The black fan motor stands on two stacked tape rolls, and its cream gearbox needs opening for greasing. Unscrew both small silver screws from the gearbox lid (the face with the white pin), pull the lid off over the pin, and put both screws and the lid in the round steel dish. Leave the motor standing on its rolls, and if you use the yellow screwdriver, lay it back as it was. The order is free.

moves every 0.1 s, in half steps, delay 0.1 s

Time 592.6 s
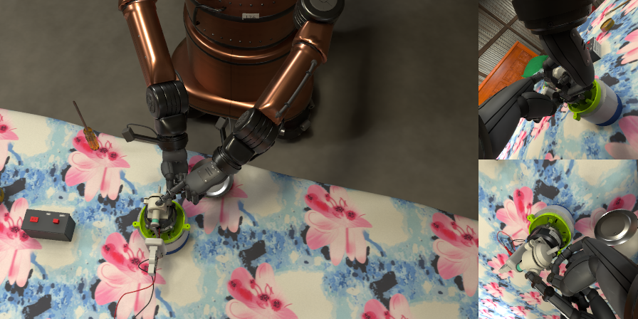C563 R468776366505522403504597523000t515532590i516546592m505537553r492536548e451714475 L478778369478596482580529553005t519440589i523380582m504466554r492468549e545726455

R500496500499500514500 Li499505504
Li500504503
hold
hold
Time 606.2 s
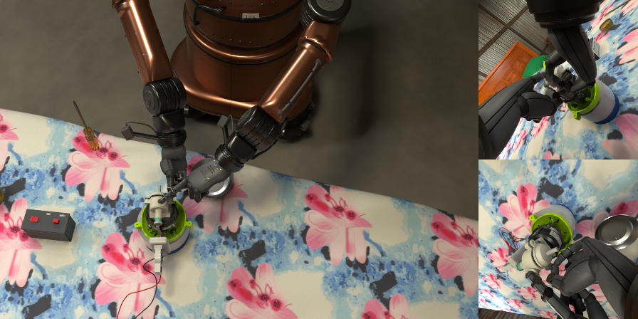C563 R469776368512517402501598517000t515532590i516546592m506537555r492536549e447712476 L479778370478596482580529554005t519440589i523379581m504466554r492468549e548726454

Rt500503499i501496498r500500498 Li500504504
Rt500501499i501497498r500500499
Rm500500501r500500501 Li500504503
R500500500501500508500m500500502r500499502
R500500500500500518500
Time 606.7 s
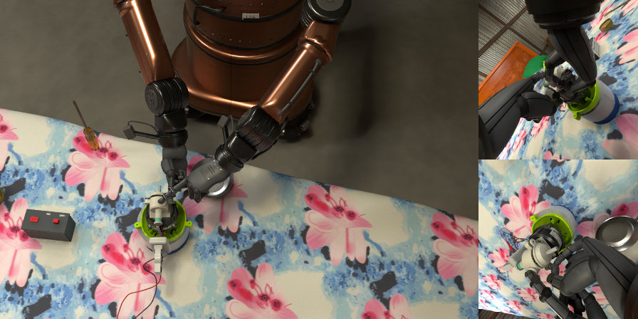C563 R469776368512517402500598517000t515532590i516546592m506537554r492536547e447711475 L479778370478596482580528553005t519440589i523379581m504466554r492468549e548726454

R500500502498500524500 Li500504505
R500500502498500526500m500500501r500500501 Li500505506
R500500500500502526500
R500500500500502526500
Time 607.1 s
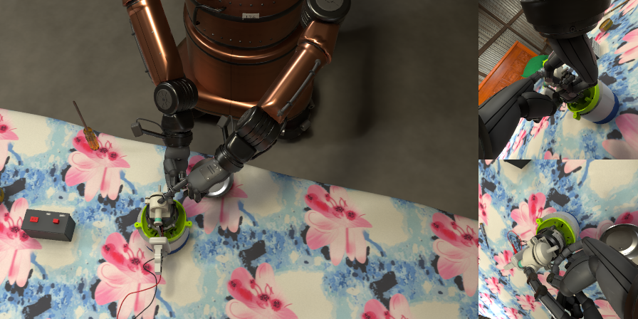C563 R469776368509518402483597516000t515532590i516546592m506537555r492535549e452709474 L479778370478596482580528554005t519440589i523379580m504466554r492468549e548726454

R500500500500500518500e526496496 Li500505506
hold
hold
Li500506506
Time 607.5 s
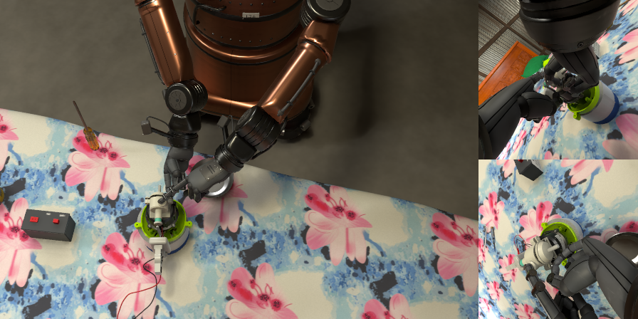C563 R468776368506519402471594516000t515532590i516546592m506537556r492535550e457709474 L479778370478596482580528553005t519440589i522379581m504466554r492468549e548726455

Li500506507
Rt500502500i500496498 Li501506507
hold
Li501504504
Li502499499
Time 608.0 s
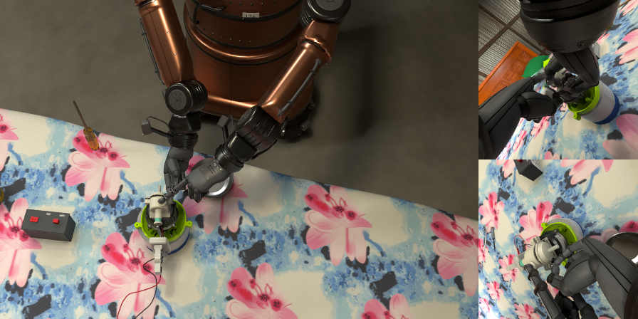C563 R468776368506519402471594516000t515532590i516546592m506537556r492535550e457709474 L479778370478596482580529553005t519440589i522380582m504466554r492468549e548726455

Li502495493
hold
Li501496493
Li500496493
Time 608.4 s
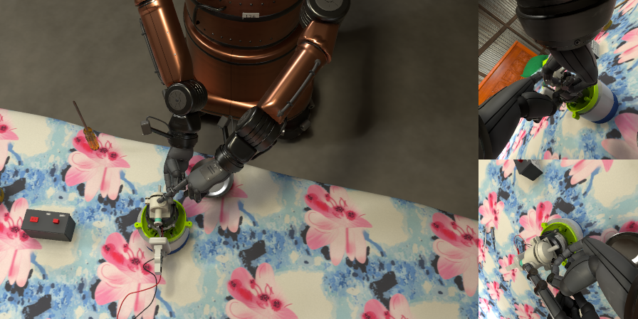C563 R468776368506519402471594516000t515532590i516545592m506537556r492535550e457709474 L479779370478596482580528553007t519440589i524376577m504466554r492468549e548726455

Li499500499
R500498502 Li499502502
Li499503503
R500498504 Li499501501
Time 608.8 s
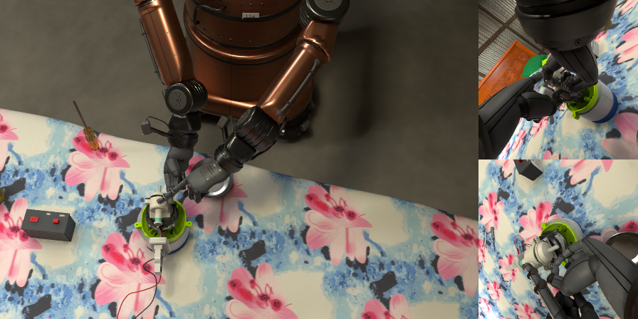C563 R468776368506519402471594516000t515533590i516544591m506537556r492535550e457709474 L479779370479596483580527553006t519440589i523377578m504466554r492468549e547726455

Rt500503498i500498499m500500499r500500499 Li500498497
Rt500504498i500497499 Li500496493
Rm500500498r500501498 L500500500
Li500496492
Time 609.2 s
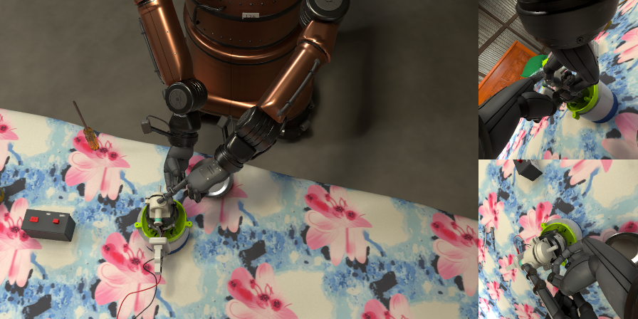C563 R468776368506519402471594516000t515534590i516543590m506537555r492535549e457708474 L479779370479596483580527553007t519440589i523376576m504466554r492468549e547726455

Rm500501498 Li500500499
Ri501497499 Li500502503
Li500503504
R501498506500500498500t501505498i501496498r500500499
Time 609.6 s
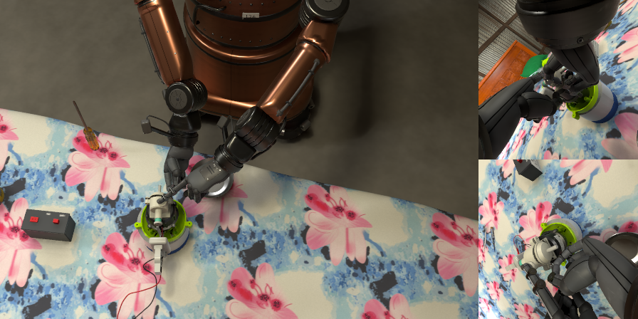C563 R468776368506519402471594516000t515534590i516543591m506538553r492536548e457708474 L479779370479596483580527553007t519440589i522376577m504466554r492468549e547726455

R499498516499500494500t501506497i501495497 Li501500499
R498498522501500488500t501507497i500494497 Li502497495
R496500524502500480500 Li502495493
R496500522501502472500
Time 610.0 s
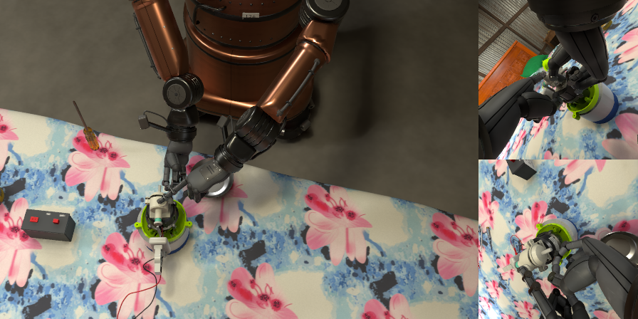C563 R468776372507519402478596517000t515534590i520541590m506538553r492536547e453704474 L479778370479596482580527553006t519440589i523377578m504466554r492468549e547726454

R496498518499504468500t501507497i497496498 Li500497495
R495496512499506468500 Li499502503
R495498509501508468500t502508496i498495497 Li499504505
R494498505501508468500t502508496i500494496
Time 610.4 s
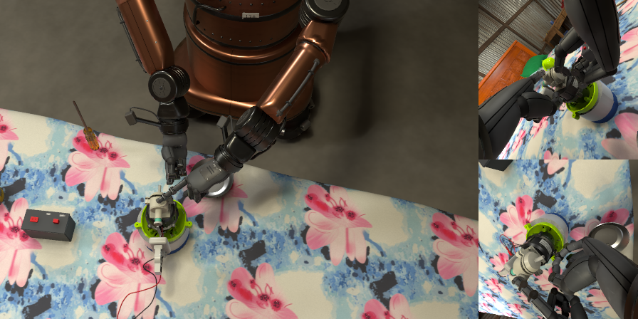C563 R467776375507517402502598517000t514535590i517542591m506538553r492536547e445701476 L479779370479596483580527553007t519440589i523376576m504466554r492468549e547726455

R494498503501510468500
R494500503501510468500 Li499498496
R492500503501510468500 Li500495493
R492500503501510470500 Li499495493
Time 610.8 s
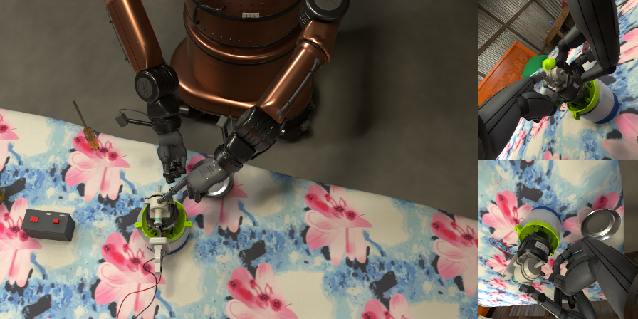C563 R466776376504517402527595518000t513535590i516542591m506538553r492536547e439703478 L479778370479596482580528553006t519440589i523377578m504466554r492468549e547726454

R492498503501510470500 Li500496493
R492498505501510468500 Li500502502
R492498505501510468500 Li500506508
R494498503501510468500
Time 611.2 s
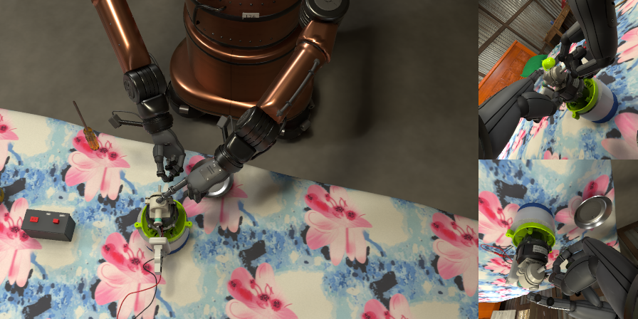C563 R464776377500518402551585516000t513535590i516542591m506538553r492536547e432708480 L479779370479596483580527553007t519440589i522375574m504466554r492468549e547726455

R494498503501510468500 Li500504505
R492500503501510468500 Li500505506
R492500503501510468500 Li500507508
R492500503501510468500 Li500506507
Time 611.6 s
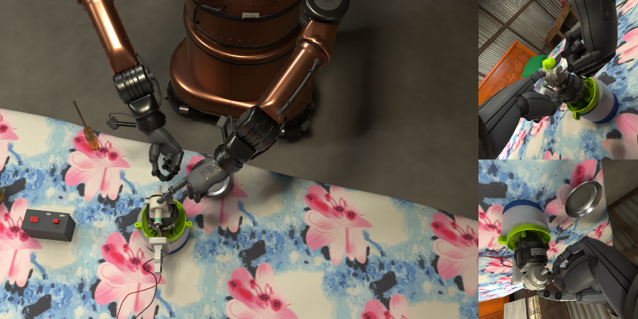C563 R463776377497520402571569512000t513535590i516542591m506538553r492536547e426717484 L479778370479596482580528553006t519440589i522378579m504466554r492468549e547726454

R494500505501512468500
R494500505501512470500 Li501505506
R492498503501510470500
R494500503500508476500 Li501506506
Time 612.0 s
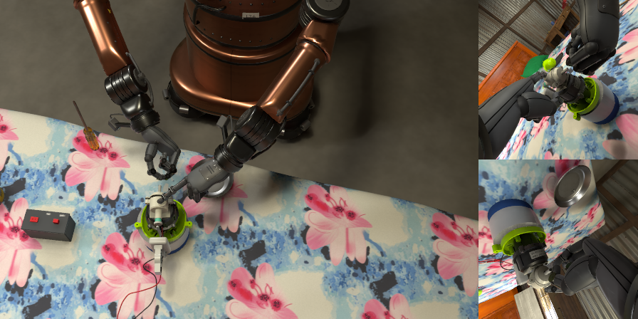C563 R462775377494523403587550506000t513535590i516542591m506538553r492536547e422725489 L479778370478596482580528553005t519440589i523379581m504466554r492468549e547726454

R498500502499504488500 Li500506507
R500498500 Li499506507
Li499506507
Li499505505
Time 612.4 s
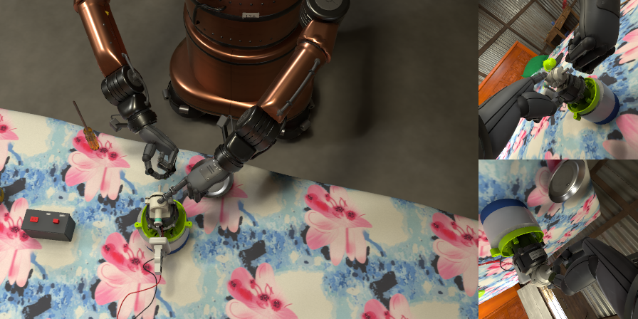C563 R461775378493523403591542504000t513535590i516542591m506538553r492536547e421730491 L479778370478596482580528553005t519440589i523380582m504466554r492468549e547726454

Rt503507497i501495498 Li499500499
Rt502500504i498505508m500499501r500500501 Li500495493
Rt499481514i497525515m500499504r500499503
Rt498464513i496541512m500500505r500499504 Li501495493
Rt498461508i498539504m500500505r500499504 Li501496493
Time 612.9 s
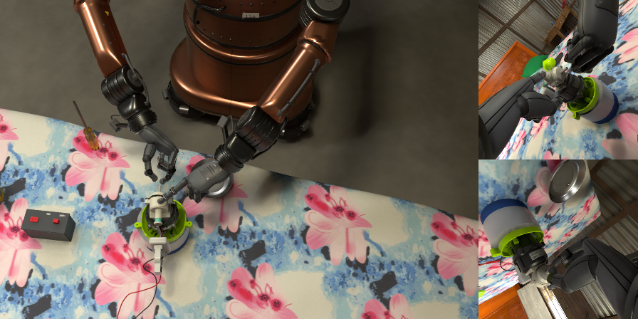C563 R461775378493523403590542504007t514526600i514556604m506537555r492535548e421730491 L479779370478596482580528553006t519440589i522376578m504466554r492468549e548726455

Rt500474501m500500505r500499505 Li501497495
Rt501485498i501510497m500500504r500499505 Li500502502
Rm500499503 Li500503504
Rt500495499 Li500503504
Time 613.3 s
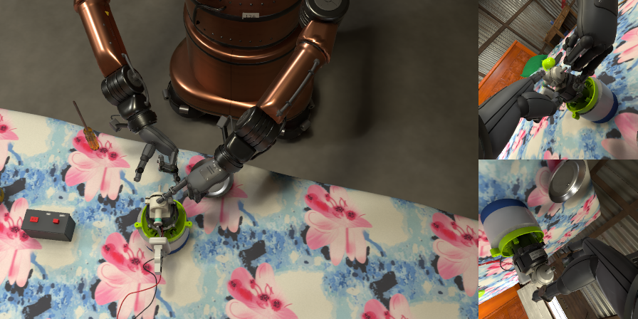C563 R461775378493523403590542504057t513493604i513587604m506537561r492534554e421730491 L479779370479596483580527553007t519440589i523376577m504466554r492468549e547726455

Ri500502499 Li500500499
Li500497495
Li501495493
R502500498t500512501i500488500
R501498492
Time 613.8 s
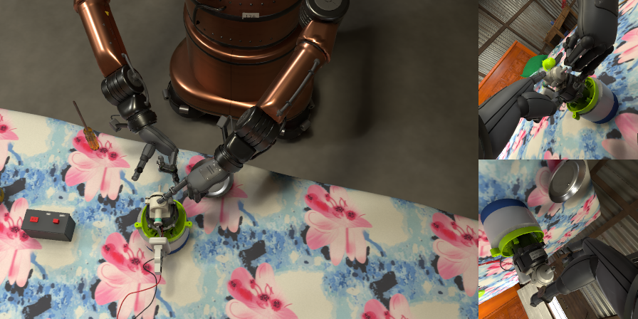C563 R461775378493523403590542504059t513489603i513585605m506536562r492534555e421730491 L479779370479596483580527553007t519440589i523376577m504466554r492468549e547726455

R503498486t500514501 Li500502503
R503498486t500509500i500501499 Li499504506
R503500488t500513500i500489500r500500499 Li499504506
R503498486t500505500i500496500r500500501
